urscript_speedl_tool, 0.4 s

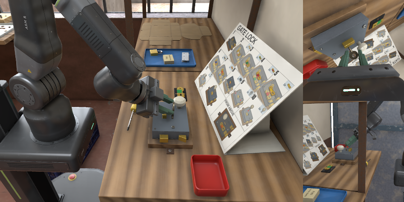R 51 437 555, 69 64 34, 4 -50 86, 29. Camera 537, -1 60 80, 100 1 0

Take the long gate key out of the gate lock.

speedl(in_tool([-0.011, 0.008, -0.009, 0.00, 0.00, 0.00]), a=5)
rq_move(255)
